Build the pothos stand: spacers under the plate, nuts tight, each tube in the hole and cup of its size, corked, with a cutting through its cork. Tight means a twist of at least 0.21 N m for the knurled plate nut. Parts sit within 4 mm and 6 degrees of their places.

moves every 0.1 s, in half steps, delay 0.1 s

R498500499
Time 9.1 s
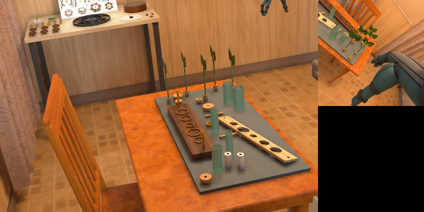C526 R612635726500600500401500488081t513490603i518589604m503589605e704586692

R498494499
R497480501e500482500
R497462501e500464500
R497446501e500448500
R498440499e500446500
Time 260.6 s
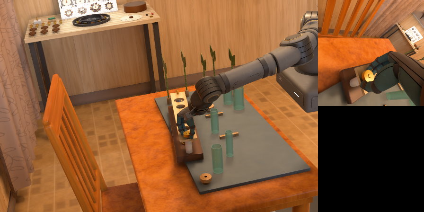C526 R503686573499600500443499582026t512520604i518560605m503558605e593626581

Ri500514500m500509500
Ri500507500
Ri500499500
Ri500496500
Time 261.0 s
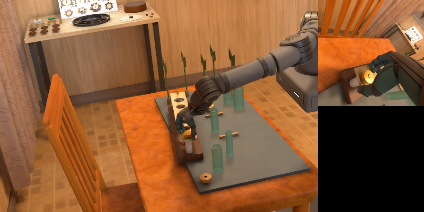C526 R503686573499600500443499582049t512510604i518574605m503569605e593626581

R500498502500498498500i500496500
R500498502500492500500
R500498502500480500500
R500498502500466500500
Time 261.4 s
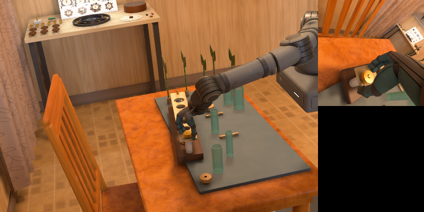C526 R503686573500600500441500581048t512509604i518570605m503569605e593626581

R498498502500452500500
R500498502500440500500
R500500502500434500500e536456486
R502498502500430500500e527446494
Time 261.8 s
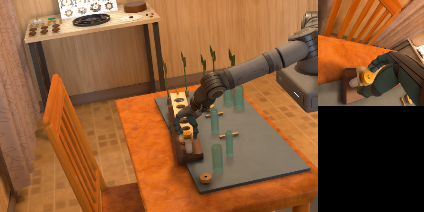C526 R503686573500600500420500560048t512509604i518570605m503569605e599622578

R502498502500430500500
R500498502500430500500
R500498502500430500500
R499498504500430500500
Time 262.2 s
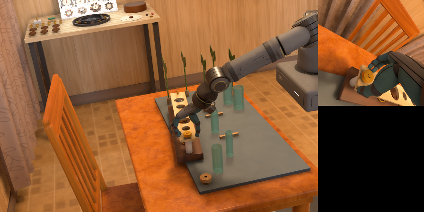C526 R503686573500600500402500522048t512509604i518570605m503569605e602611578

R499500504500430500500
R500500502500430500500
R500498500500428500500m501501500
R500498500500428498500
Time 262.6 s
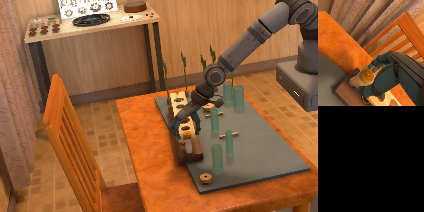C526 R503687573500600500402500481048t512509604i518570605m503569605e592595591

R498496500498428498500
R496494501498428498500
R496494501498428500500t501500500
R496496503498428500500
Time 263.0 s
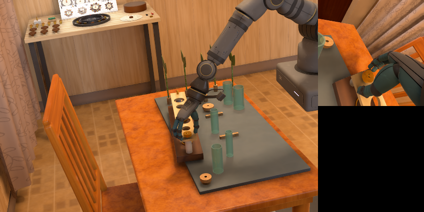C526 R503686573500600501419500442048t512509604i518570605m504570605e579588612

R501500504498430498500t500501500m499499500
R501500504498432498500
R501502504500434498500t500502500i500499500
R500502502500436498500t500507500i500496500m500498500
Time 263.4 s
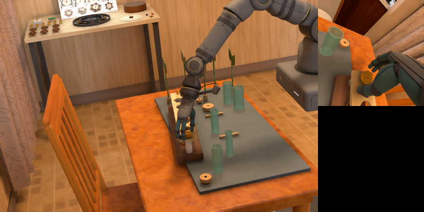C526 R503685573499600500449499414047t513509604i518570605m503569605e572592625

R500502502500440498500t500501500i500499500m501500500
R500502502500442498500t500504500i500497500m500498500
R501502504500446498500t500501500
R503500504500452498500t500502500m500499500
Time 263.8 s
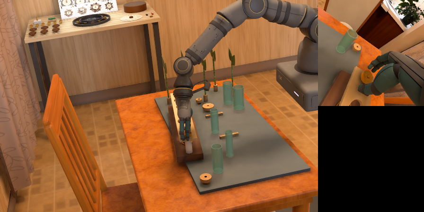C526 R503686573500600500484500401041t513513604i518567605m503568605e568600627

R503500504500462500500t500506500i500496500m500498500
R500500502500472500500t499500500i500499500m501500500
R500500502500484500500t500504500i500497500m500498500
R500500500500492500500t500498500i500501500m500498500
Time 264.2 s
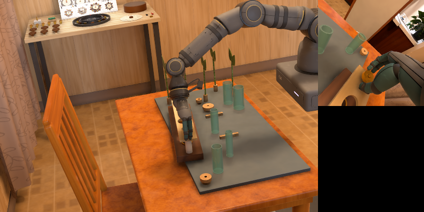C526 R503686573500600500506500400036t513516604i518564605m504566605e565607627

hold
Ri500501500
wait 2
Rt500505500i500495500m500495500
hold
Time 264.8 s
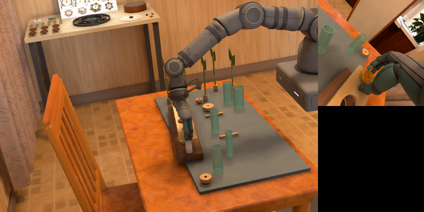C526 R503686573500600500508500400037t513515605i518564605m504564605e565608626

Rt500505500i500495500m500495500
Rt500504500i500495500m500496500
Rt500504500i500495500m500496500
Rt500504500i500495500m500496500
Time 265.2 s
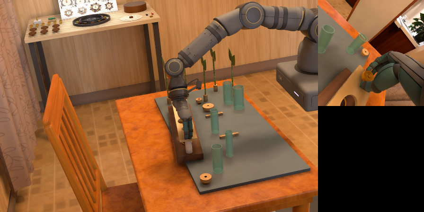C526 R503686573500600500508500400025t513521605i518558606m504558605e565608626

Rt500500499i500500499m500495500
Rt500503499i500497499m500500499
Rt500507498i500495498m500499499
Rt501509498i500494499
Rt501508499
Rm500498499
Ri499494499
Rm500497499
Rt500507498
hold
R500500502500502500500t500508498
R500500502500506500500
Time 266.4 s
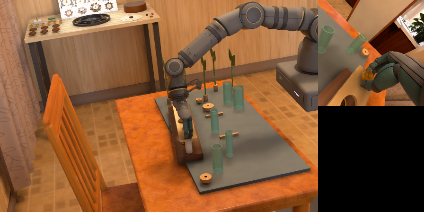C526 R503686573500600500508500400021t513523604i518556606m503556605e565608626

R500500502500514500500i500494498
R498498502500524500500t501509498e510472500
R498498502500534500500
R498498502500544500500
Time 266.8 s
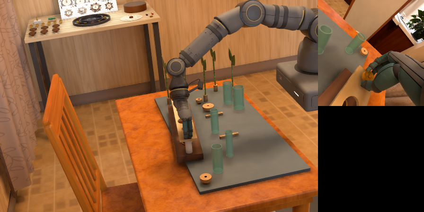C526 R503686573500600500501500400021t512523604i518556605m503557605e565606627

R500498502500548500500t502509498i499493498
R500498502500552500500m500496499
R500498502500552500500
R498498502500552500500
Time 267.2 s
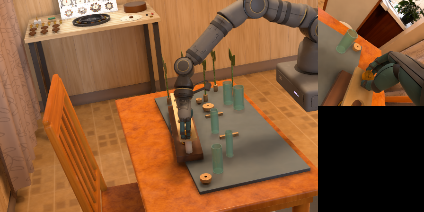C526 R503686573500600500474500403021t513523604i518556605m503557605e568598627

R498500502500550500500
R498500502500550500500
R500498502500552500500
R500498502500552500500
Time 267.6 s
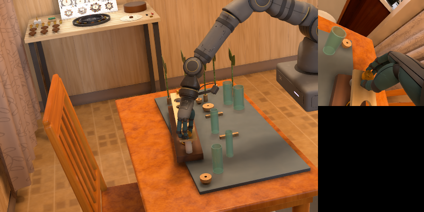C526 R503686573500600500446500416021t513523604i518556605m503556605e572593625

R500498502500552502500
R500500502500550502500
R500500502500550500500
R498500502500550500500
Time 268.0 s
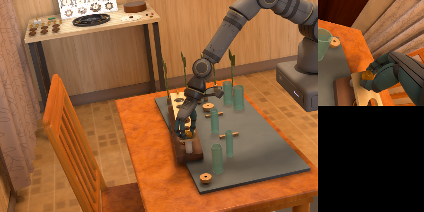C526 R503686573500600500423500437020t513523604i518556605m503556605e576589618

R498500502500552500500
R498500502500552500500
R499500504502552500500
R499500504502552500500
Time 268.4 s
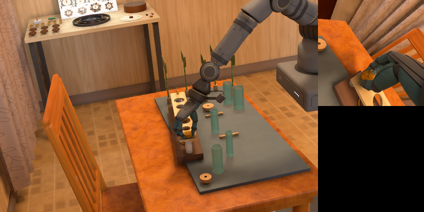C526 R503686573500600499407500463020t514523604i518556605m503556605e583589605

R499500504502552502500t499510497
R499498504500552502500
R499498504500550502500
R498498502500552500500
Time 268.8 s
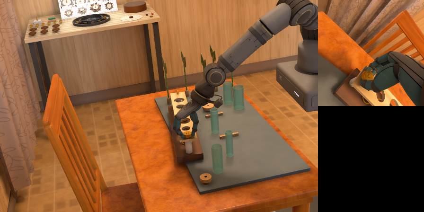C526 R503686573500600499400500493020t514523604i518556605m503556605e594597588

R498498502502552500500
R500498502502552500500
R501498504502552502500
R501498504500552502500
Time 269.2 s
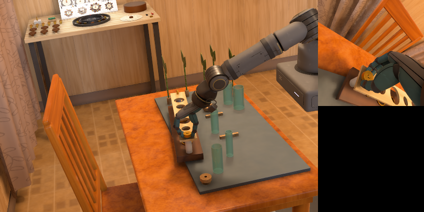C526 R503686573500600500403500524020t513523604i518555605m503556605e601609579

R501500504500552500500
R501498504500552500500
R501500504500552500500e484548503
R501500504500552500500
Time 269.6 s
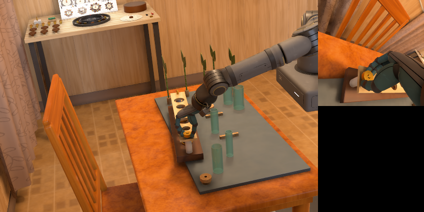C526 R503686573500600500415500552020t513523604i518555605m503556605e601619577

R501500504500548500500
R501500504500544500500
R501500504500534500500
R501500504500526498500
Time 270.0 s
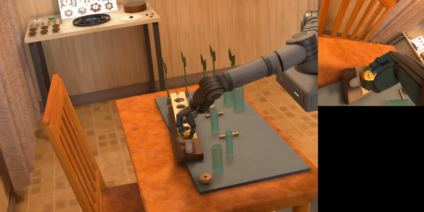C526 R503686573499600500433499575020t513523604i518555605m503556605e596625579

R501500504500516498500
hold
hold
hold
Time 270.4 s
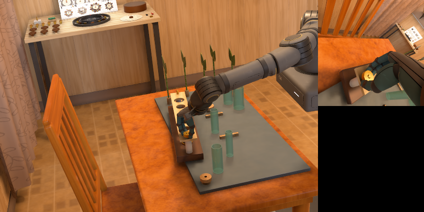C526 R503686573499600501443499582020t513523604i518555605m503556605e593627581

Rt500507498i499495499m501497499
Rt500503500i500498500m500499500
Rt500499500i500501500m500501500
R500500502t500499500m500502500
Rt500499500i500502500m500503500
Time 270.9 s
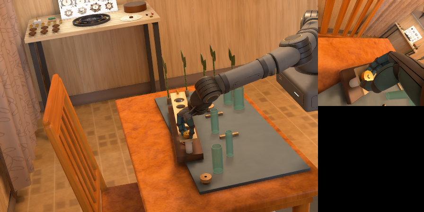C526 R503686573500600501444499583023t513521605i518556605m503557605e592627581

Rt499498500i500503500m500503500
Rt499495500i500506500m500506500
Rt499489500i500511500m500510500
Rm500509500
Ri499506500
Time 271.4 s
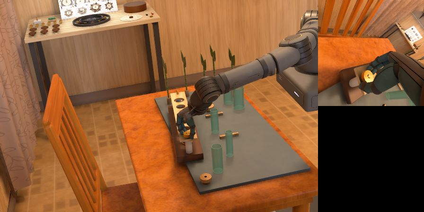C526 R503686573500600501443499582035t513515605i518563605m503564605e592627581

hold
hold
R500498502498498500500
R500498502498494500500
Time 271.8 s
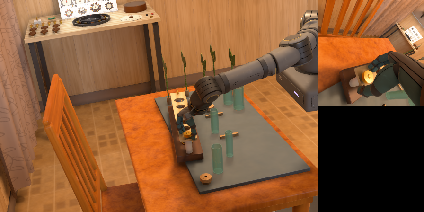C526 R503686573500600501443499582047t512509605i518569605m503569605e592627581

R500496502500486500500
R498498502500472500500
R498498502500460500500
R500500502500446500500
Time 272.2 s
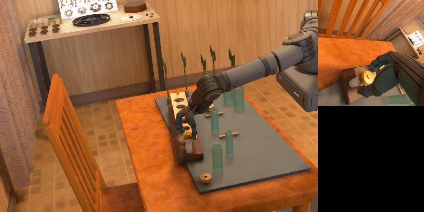C526 R503686573500600500435500576048t512509605i517569605m503569605e595625580

R500498502500438500500e541462483
R503500504500432500500e534452489
R501498504500430500500
R501498504500430500500
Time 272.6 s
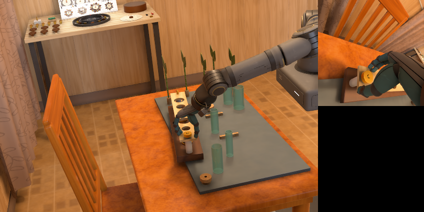C526 R503686573500600500412500547048t512509605i517569605m503569605e601619577

R500500502500430500500
R501502504500430500500
R500502502500430500500
R500500502500428500500
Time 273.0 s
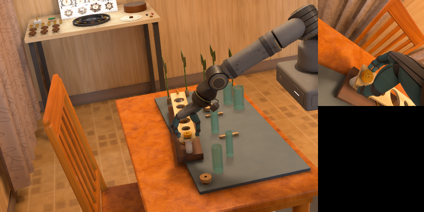C526 R503686574500600500400500507048t512509605i517569605m503569605e599605581

R500500500500428500500
R500498500500428500500m500501501
R498496500498428500500t500501500
R498496500498428498500t500502500
